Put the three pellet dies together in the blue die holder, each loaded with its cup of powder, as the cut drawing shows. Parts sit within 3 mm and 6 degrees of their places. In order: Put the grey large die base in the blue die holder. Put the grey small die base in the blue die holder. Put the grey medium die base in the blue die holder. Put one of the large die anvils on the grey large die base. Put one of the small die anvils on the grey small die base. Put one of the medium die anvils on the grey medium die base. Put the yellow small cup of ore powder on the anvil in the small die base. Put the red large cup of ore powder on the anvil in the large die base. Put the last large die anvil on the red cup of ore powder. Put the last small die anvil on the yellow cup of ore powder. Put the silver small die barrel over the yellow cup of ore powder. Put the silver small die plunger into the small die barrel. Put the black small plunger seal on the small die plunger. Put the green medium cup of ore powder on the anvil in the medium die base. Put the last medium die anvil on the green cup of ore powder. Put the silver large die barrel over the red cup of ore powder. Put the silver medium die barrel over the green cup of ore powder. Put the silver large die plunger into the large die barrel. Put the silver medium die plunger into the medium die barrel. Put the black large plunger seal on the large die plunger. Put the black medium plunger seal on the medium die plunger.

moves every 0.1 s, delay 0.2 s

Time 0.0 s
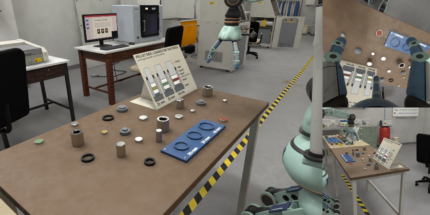C523 R571561514500600501425500433142t500418647i571541647m429541647e651487481

hold
R500501500
Re499496500
Re499492500
Re498488500
R500501500e497485501
Re496482501
Re496481501
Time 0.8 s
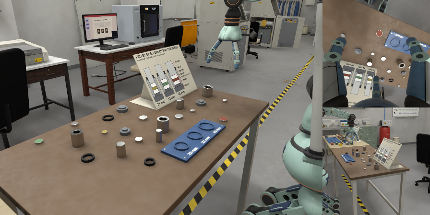C523 R571561514500600501425501433142t500418647i571541647m429541647e650484481

Re495480501
Re495480502
Re495481502
R500500500e495483502
R500499500e496486501
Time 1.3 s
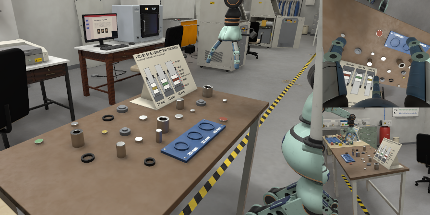C523 R571561514500600501425501433142t500418647i571541647m429541647e648473482

Re497490501
hold
hold
hold
hold
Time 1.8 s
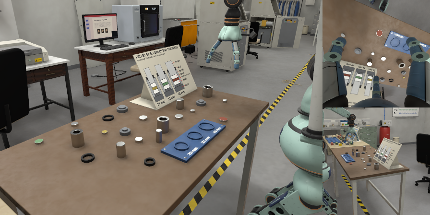C523 R571561514500600501426501433142t500418647i571541647m429541647e645467482

hold
hold
R497504506500502500500t500512500i490494500m510494500
R492510511501503500500
R487517517501504500500t500510499i491495499m509495499
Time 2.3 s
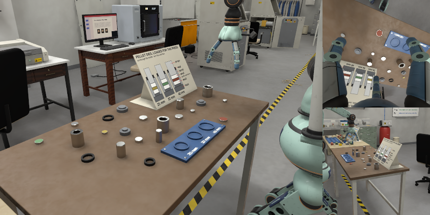C523 R571561514500600501426500433142t500418647i571541647m429541647e646467482

R485524522501505501500t500507499i491495499m509495499
R482530525501507501500t500506500i490495500m510495500
R480535528501508501500t500505500i489494500m511494500
R480537529502507501500t500506500i489494500m511494500
R480538528502507501500t500507500i490494500m510494500
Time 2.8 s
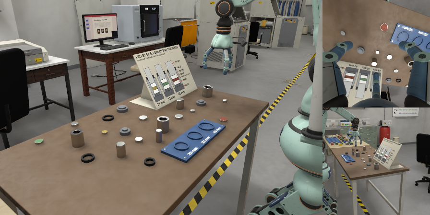C523 R566570523500600502421501439115t500433646i556533646m444533646e633470489

R481539526502507501500t500508500i491495500m509495500
R482540526502507501500t500509500i496497500m504497500
R484537523501506501500t500509500i497498500m503498500
R486533520501505501500t500509500
R489526515502504501500t500501500i494496499m506496499
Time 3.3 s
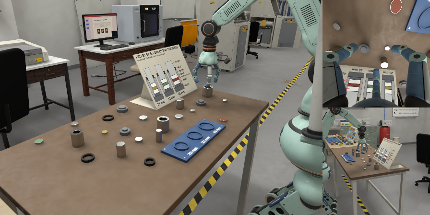C523 R555591538500600503413501451086t500444647i541524647m458524647e614480501

R493519510501503501500t500507499i486492497m514492497
R496509505t500504500i497498500m503498500
R499502502t500502500i505503501m495503501
hold
hold
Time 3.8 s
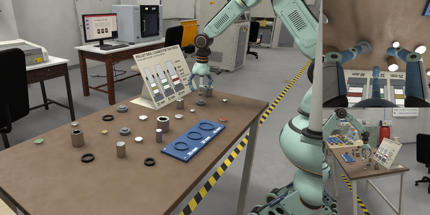C523 R548606547499600504409501458062t500456646i532518645m468518645e605488508

hold
B501502501
B502507503
B503512505
B504517507
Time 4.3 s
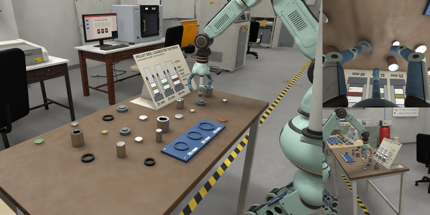C523 R549606547499600504409501457075t500455646i539523647m461523647e605487508

B506521509
B507524511
B508528513
B508531514
B509533514
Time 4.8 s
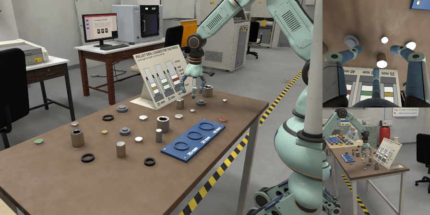C523 R537606539499600504411501455075t500455646i539523647m460523647e595487502

B510535515
B510536516
B510537517
B510537516
B509536516
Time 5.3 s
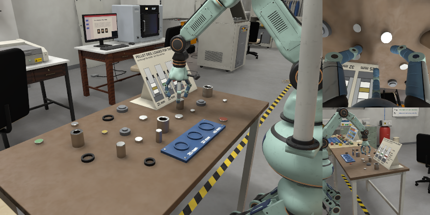C523 R517606524498600504414501450075t500455646i539523647m460523647e577487490

B509534515
B509532514
B508530513
B507527512
B507523510
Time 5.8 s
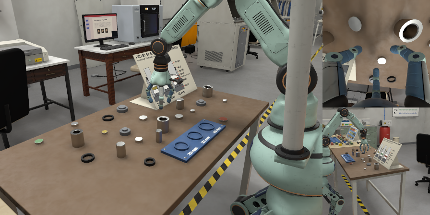C523 R496606506498600504417501445075t500455646i539523647m460523647e558487476

B506519508
B504514507
B502510505
R501500500 B501505502
hold
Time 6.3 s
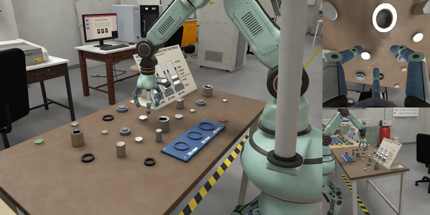C523 R484606495498600504419501442075t500455646i539523647m460523647e547487468

hold
R496499507
R490497512
R484498520
R480499526
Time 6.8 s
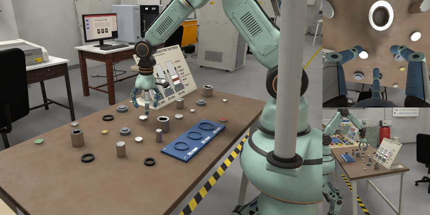C523 R483606494498600504419501441075t500455646i540523647m460523647e546488467

R476502533500501500500
R472504537
R471507538
R471509537501501501500
R471511537
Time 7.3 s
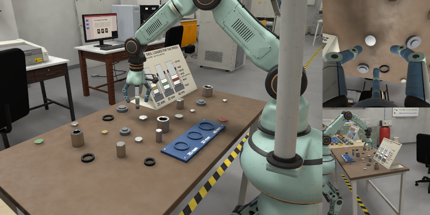C523 R473605508498600504419501442075t500455646i540523647m460523647e538498475

R472513537
R475515534501501500500
R478514528
R483512521
R488510515
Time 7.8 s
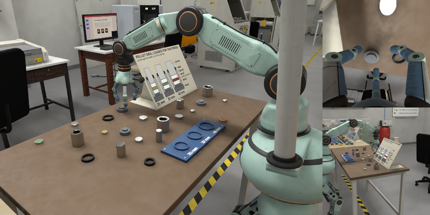C523 R457611529499600504418501443075t500455646i540523647m460523647e527521486

R494506509
hold
hold
hold
hold
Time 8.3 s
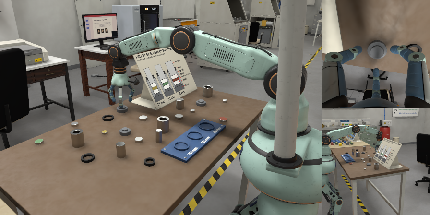C523 R450616537499600505417502444075t500455646i540523647m460523647e523535489

hold
R499500500
R499500499
hold
hold
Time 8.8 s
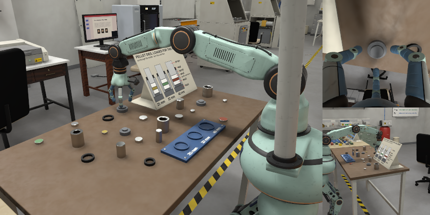C523 R450616537499600505417502444075t500455646i540523647m460523647e523535489

hold
R501509501
R501518501
R501519500
R500514500
R500508500
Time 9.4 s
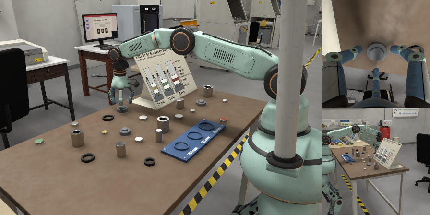C523 R450620537499600505417502444075t500455646i540523647m460523647e523537490

R500505500
hold
hold
Rt500505500i496498500m504498500
Ri493496499m507496499
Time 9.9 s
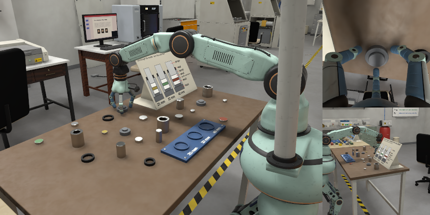C523 R450624537499600505417502444075t500455646i540523647m460523647e522539490

Ri496498500m504498500
Rt500507499i491495498m509495498
Rt500504500i497498500m503498500
Rt500504501i497498501m503498501
Rt500504501i502501501m502499501
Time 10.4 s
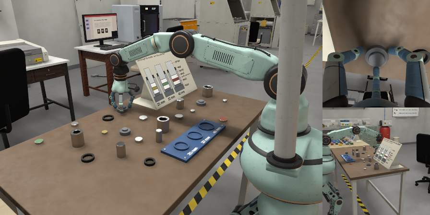C523 R450624537498600505417502444062t500461646i533519646m467519646e522539490

Rt500505500m503498500
Rt500502499i498499499m502499499
Rt500509497i486492496m512493496
Rt500517494i477487491m521487491
Rt500522492i472484488m527484488
Ri474485489m526485488
hold
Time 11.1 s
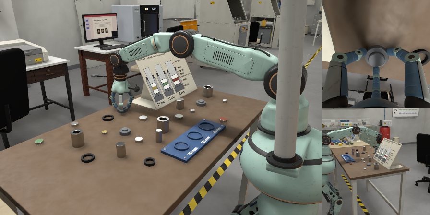C523 R450624537499600505417502444051t500467646i530517646m472516646e522539490

Rt500519493i476486490m524486489
Rm523487490
Ri477486490
R500499500t500520493i475486490m524486489
R500494500t500521492i474485489m525485488
R502489499
R510484497500502501500
R519481493500504501500
R532480488500506500500
R542482485500508499500
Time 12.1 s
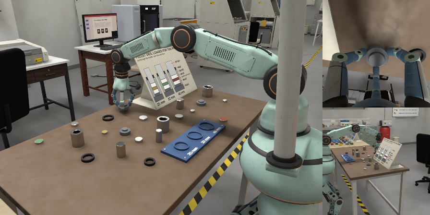C523 R453620536498600505416501445051t500467646i530518646m471516646e524533489

R547483483499508499500
R548483484499508500500
R550483485500509500500
R550484487499509499500
R550485489499509499500
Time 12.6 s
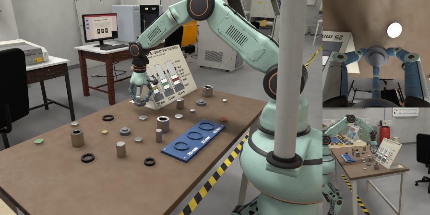C523 R477611528498600505409500458051t500467646i530518646m471516646e537505484

R551487492499509499500
R552492494499509499500
R552497496500509499500
R553499498500509499500
R553500499499509499500i474484488
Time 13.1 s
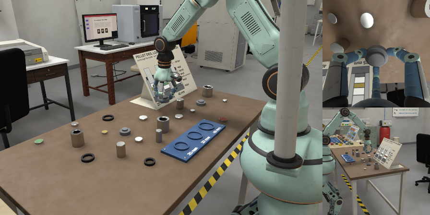C523 R502606523498600505404500473051t500467646i530518646m471516646e554487478

R553500500499509499500
R553500500500509499500
R554501500500510499500
R553501500500509499500
R552501500500509499500
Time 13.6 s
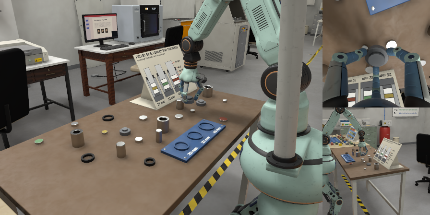C523 R532606522499600505401500490051t500467646i530517646m471516646e568478475

R552502500500509499500
R553503500500509499500
R553504500500509499500
R553506500500509499500
R552506500500509499500
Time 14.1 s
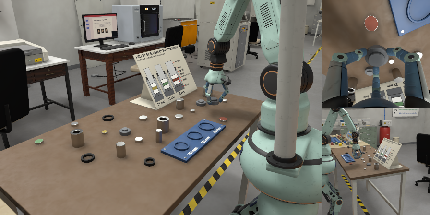C523 R564609522500600504400500509051t500467646i530517646m471516646e579474473

R552506500500509499500
R552506500500509499500
R548505501500508499500
R542505500500507499500
R533506500500506498500
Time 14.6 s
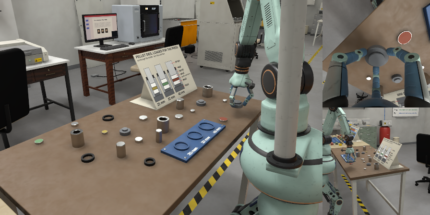C523 R593612521501600504403500526051t500467646i530517646m471516646e588474476

R523505501500504498500
R512503501
hold
hold
R500499500
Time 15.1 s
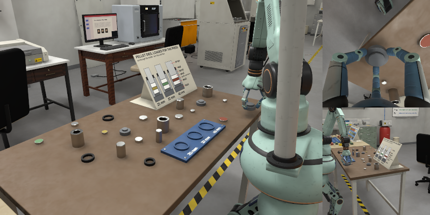C523 R606615521502600504406501533051t500467646i530517646m471516646e593475481

B500501501
B500503507
B501507518
Ri475483488m525484488 B501511532
B501516544
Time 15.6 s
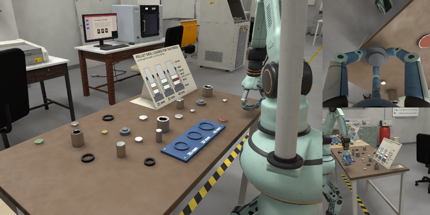C523 R604615521503600504405501532051t500467646i530517646m471516646e593475481

B501520555
B501523563
B501524569
B501525572
R500498500500500501500 B501526574
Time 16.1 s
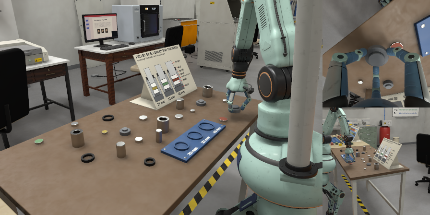C523 R583615513502600504401501513051t500467646i530517646m472516646e581475472

B501526573
B501525569
R501499500 B501523562
B501519554
B501515543
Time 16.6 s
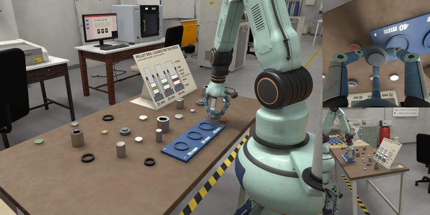C523 R559615498500600505401501488051t500467646i530517646m472516646e565475456

B500511532
B500507519
hold
hold
hold
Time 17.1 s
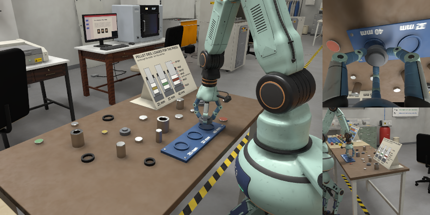C523 R546615485499600505404501473051t500467646i530517646m472516646e560475445

hold
hold
R498500507500504500500
R496502513500507500500
R497502510500505500500
